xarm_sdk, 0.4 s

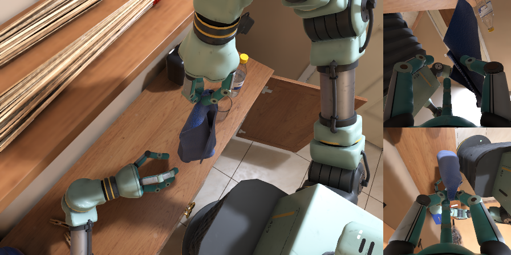R 391 -126 1245, 1 5 -100, -77 64 2, 0, tips 0 -5 147, 6 11 146, -7 0 146. L 407 -28 969, -55 -82 -17, 83 -56 0, 60, tips 0 38 146, 33 -19 146, -33 -19 146. Camera 283 103 1615, 20 -39 -90, -83 -55 5
right.set_servo_cartesian([390.7, -126.4, 1245.2, 178.7, 2.5, -129.9])
right.set_gripper_position(3)
right.move_thumb(0.0, -4.8, 146.6)
right.move_index(6.0, 11.4, 146.3)
right.move_middle(-7.0, 0.3, 146.4)
left.set_servo_cartesian([407.5, -28.3, 968.5, 179.7, 80.2, 55.6])
left.set_gripper_position(358)
left.move_thumb(0.0, 37.9, 146.3)
left.move_index(32.8, -19.1, 146.4)
left.move_middle(-32.8, -19.1, 146.4)

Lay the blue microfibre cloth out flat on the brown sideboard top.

right.set_servo_cartesian([390.7, -126.5, 1245.3, 178.7, 2.5, -130.0])
right.set_gripper_position(302)
right.move_thumb(0.0, 28.6, 120.0)
right.move_index(-29.1, -16.4, 107.8)
right.move_middle(32.5, -19.0, 105.5)
left.set_servo_cartesian([408.2, -27.4, 968.2, 179.7, 80.2, 55.7])
left.set_gripper_position(361)
left.move_thumb(0.0, 38.1, 146.4)
left.move_index(33.1, -19.3, 146.5)
left.move_middle(-33.1, -19.3, 146.5)
